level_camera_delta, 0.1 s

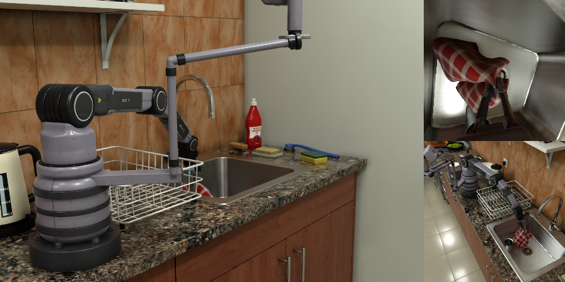R -73 500 1712, 8 89 44, 15 -45 88, 6. Camera 1381, 0 19 98, 100 2 0

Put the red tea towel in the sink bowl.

R498526498498500501499
